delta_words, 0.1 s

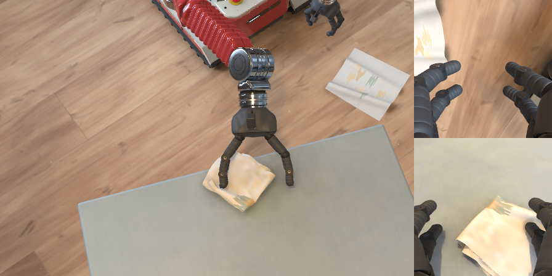R 26 1326 519, 2 45 -89, -100 6 1, 118, tips 19 -67 147, 18 67 147, -18 68 147, -18 -67 147. L 281 1993 1346, 0 100 0, -81 0 59, 57, tips 18 36 147, 18 -37 147, -18 -37 146, -18 37 146. Camera 2164, -5 91 42, 100 6 0

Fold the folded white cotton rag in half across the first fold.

R left 3 down 1 away 14 tipaway 3 cw 1t500500500i500500500m500500501r500501500 L right 0 open 1t500501499i500500500m500501500r500499500
